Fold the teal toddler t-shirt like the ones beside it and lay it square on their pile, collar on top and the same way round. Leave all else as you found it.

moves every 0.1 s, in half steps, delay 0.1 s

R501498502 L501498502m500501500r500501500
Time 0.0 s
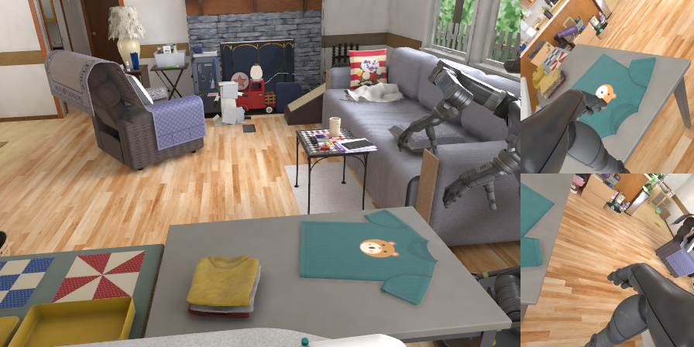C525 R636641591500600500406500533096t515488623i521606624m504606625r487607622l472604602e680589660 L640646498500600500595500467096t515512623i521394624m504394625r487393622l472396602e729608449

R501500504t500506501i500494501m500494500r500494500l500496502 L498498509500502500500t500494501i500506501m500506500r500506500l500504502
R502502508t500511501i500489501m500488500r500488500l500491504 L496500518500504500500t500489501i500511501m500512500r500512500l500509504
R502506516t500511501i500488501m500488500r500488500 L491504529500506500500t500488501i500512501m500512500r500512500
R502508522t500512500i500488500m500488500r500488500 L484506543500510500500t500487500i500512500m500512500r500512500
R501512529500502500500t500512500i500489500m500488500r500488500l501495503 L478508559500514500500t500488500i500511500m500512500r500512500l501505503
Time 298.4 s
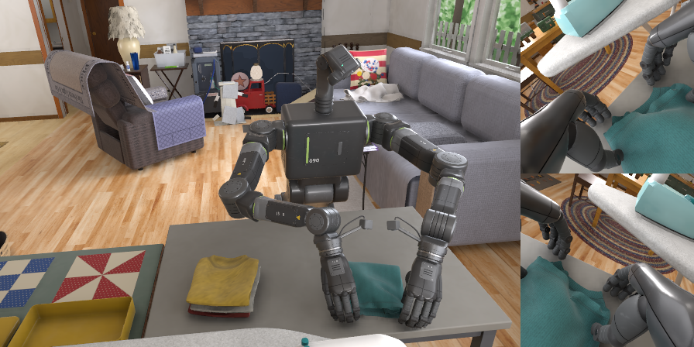C525 R547683441522598503502502400052t515513624i521580626m504580625r487581621l472583609e475644516 L579683436480598506532501595051t515486625i521420625m504420625r487419622l473418609e634632526

Lt500500499
R501496502t500497501i500503500m500503501r500503500l500503500 Lt500503499i500497500m500497500r500497500l500497500
R501486502t500493501i500507500m500507501r500507500l500506500 L501488502t500508499i500494500m500493500r500494500l500493500
R501476504t500492500i500506500m500506500 L501476504t500509500r500493500
R503478510t500494500 L501476510t500507500
R504486514t500499500 L500486515t500501500r500499500
R503492510l500501500 L499496511i500499500
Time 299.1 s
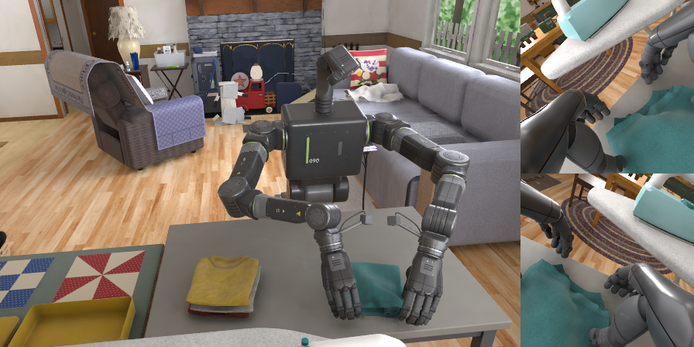C525 R548680442522598502502502400067t515505624i521587626m504587625r487588621l472589609e475643515 L579680438480598506532501595066t515495624i521414625m504413625r487412622l473411609e636631527

Lt500498500
R499502502t500501500 L499502502
R499508502 L499508502
R501510502 L501510504
R501510502 L501510504
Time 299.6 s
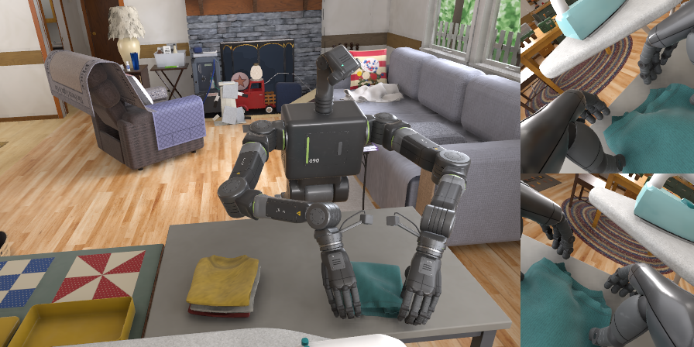C525 R548681443522598502502502400065t515506625i521587626m504587625r487588621l472590609e475644516 L579681438480598506532501595065t515494624i521413625m504413625r487412622l473411609e636632527

R501510504 L501508502
R499510504 L499508502
R499506502 L499504502
hold
Lt500499501
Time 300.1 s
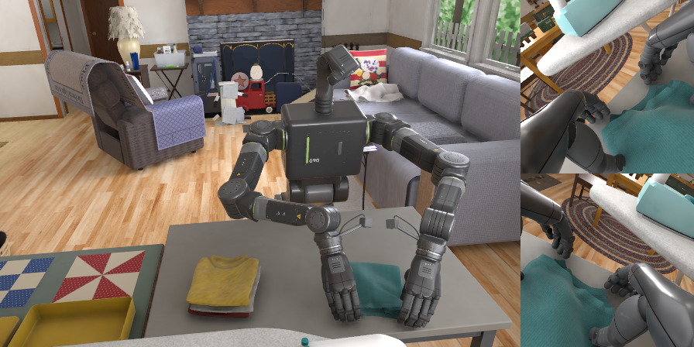C525 R548683443522597502502502400065t515507625i521587626m504587625r487588621l472590609e475645516 L579683438480598506532501595065t515493624i521413625m504413625r487412622l473411609e636633527

hold
Rt500502500i500498500m500497500r500497500l501497500 Lt500496500i500503500m500503500r500502500l500504500
R500500506t500508500i500492500m500492500r500491500l501491500 L502502506t500490500i500509500m500508500r500508500l500509500
R500500508t500511500i500489500m500488500r500488500l500488500 L503502510t500489500i500512500m500512500r500512500l500512500
R500500508t500511500i500489500m500488500r500488500l500489500 L503502510t500489500i500512500m500512500r500512500l500512500
R498500509t500511500i500488500m500488500r500489500l500490500 L502502508t499490500i500511500m500512500r500512500l500506500
R498500507t500510500i500494500m500495500r500495500l500495500 L502502508t499490500i500505500m500505500r500506500l500505500
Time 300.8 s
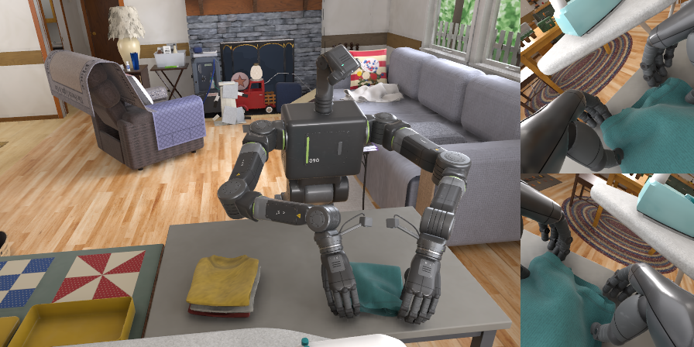C525 R548683444522597503502502400043t516516625i521575626m504573625r487574621l473575609e474645516 L580683439480598506532501595041t516483625i521427625m504427625r487425622l473426609e637633527

R497500505t499506500r500495500l500496500 L502502508t499497500i500504500m500504500r500506500l500504500
R500502506t500509498i500493498m500497499r500493500l500493500 L502502508t499495500
R500502506500500500500t501518495i499487497m500493498r500492500l500493500 L502502508t500495499i500503500r500506500l500505500
R498500507t501524492i499485496m500491498l500495500 L502502508t500485496i500508498m500504499r500506500l500506500
R498500507t501519494m500493498r500497500l500497500 L502502508t501478493i500513496m500507498r500505500l500506500
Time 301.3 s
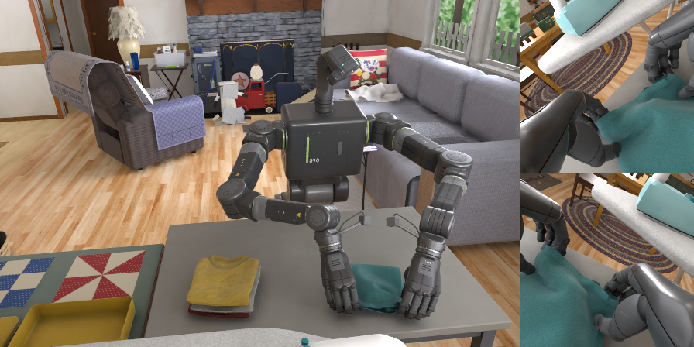C525 R548683446522597503502502400015t517532622i521561624m504565624r487563621l472565609e473646517 L580683441480598506532501595026t516474624i521433626m504432625r487434622l472432609e639633528

R500498506502500499500t500508498i500494499m500495500r500497500l500496500 L503502510t501485496i500509498m500505499r500504500
R500498508t500500501i500497500m500498501r500496500l500496500 L503500510t500497500i500503500r500503500l500503500
Rt499496502i500498501r500496500l500496500 L502500508500500500500t499504502i500500501m500500501r500503500
R500500506t499496502m500498501r500496500l500496500 L502500506t499504502r500503500l500503500
Rt499496501i500499500r500497500 Lt500504501r500503500
